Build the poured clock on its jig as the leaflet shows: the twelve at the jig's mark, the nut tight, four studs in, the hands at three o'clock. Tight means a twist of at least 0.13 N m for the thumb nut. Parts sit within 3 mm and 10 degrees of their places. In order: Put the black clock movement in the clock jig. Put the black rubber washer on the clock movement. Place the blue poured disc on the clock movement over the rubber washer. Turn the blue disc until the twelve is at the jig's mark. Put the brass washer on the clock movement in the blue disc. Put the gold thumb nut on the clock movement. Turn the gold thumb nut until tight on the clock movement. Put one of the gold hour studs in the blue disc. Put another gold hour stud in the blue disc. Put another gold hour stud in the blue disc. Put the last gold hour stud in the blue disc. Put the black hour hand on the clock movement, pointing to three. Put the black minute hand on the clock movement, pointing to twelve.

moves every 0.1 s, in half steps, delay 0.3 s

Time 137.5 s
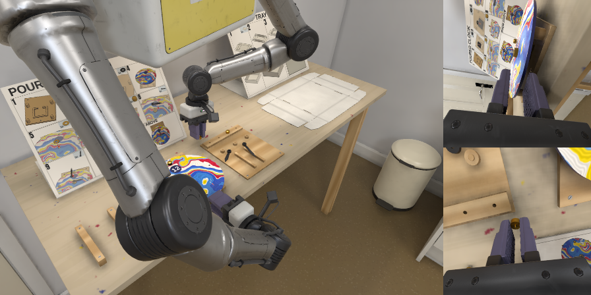C539 R482644442496594467424476440012e557581484 L497642379441509580516599500022e479582310

R504446428426510501500 L477410532497532444500
R504442424423508500500 L473406531492530441500
R505442426421508499500 L471404532489528440500e455440433
R503448437431506497500 L474414528489524446500e479440448
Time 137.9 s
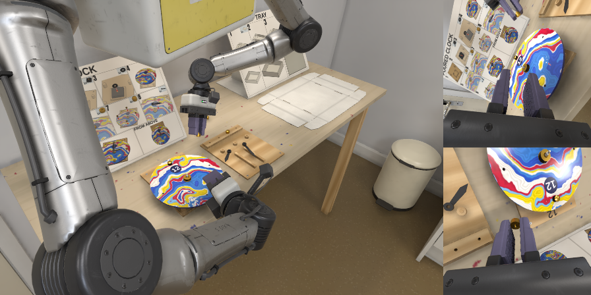C539 R482633428492567427421451464012e559577488 L493625385466529589551586491022e464573290

R501460451446504498500 L480432522491518458500e508444463
R501468461457502499500 L485448516493514469500e516456475
R503472467459502498500 L485454516492510473500e495482485
R502462459450502497500 L485454516492508473500e456514497
